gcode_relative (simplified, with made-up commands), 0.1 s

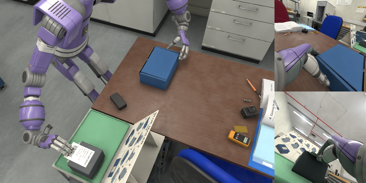R 290 -558 823, 94 1 -34, 34 1 94, 0, tips 15 42 124, 20 53 125, 4 53 126, -12 52 122. L 495 210 808, -33 -63 -70, -89 47 0, 94, tips 15 8 124, 21 -101 126, 4 -101 126, -13 -102 122. Base. Camera 768 -765 1771, -29 52 -80, 90 44 -4

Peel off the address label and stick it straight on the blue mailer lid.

T1 G91 G1 X-0.4 Y-0.3 Z2.6 A0.0 B0.0 C0.0 S0.4
T2 G91 G1 X0.0 Y0.0 Z0.0 A0.0 B0.0 C0.0 S93.6
